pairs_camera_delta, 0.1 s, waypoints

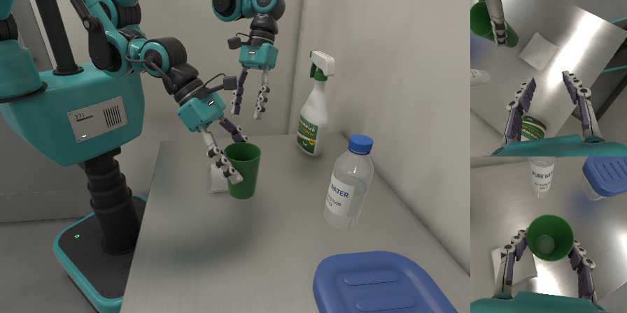R 15 17 566, 58 80 17, -44 48 -76, 68. L 30 -120 717, -20 96 19, -76 -28 59, 59. Camera 429, 0 -84 -54

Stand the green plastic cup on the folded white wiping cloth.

R: position x=-9 y=-20 z=+32 rotation rx=+0.3 ry=-2.5 rz=-1.3 grip=-3 | L: position x=+0 y=+0 z=+0 rotation rx=+0.1 ry=+0.1 rz=-0.1
